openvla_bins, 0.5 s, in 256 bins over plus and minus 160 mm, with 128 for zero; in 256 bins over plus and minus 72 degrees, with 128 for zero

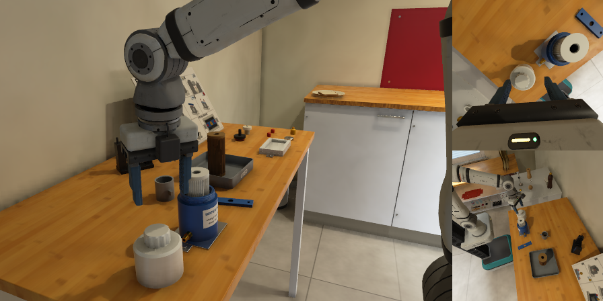R -109 68 550, -6 90 43, 86 -17 47, 70. Camera 395, 0 -94 -33

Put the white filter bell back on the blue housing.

122 146 120 120 128 123 163
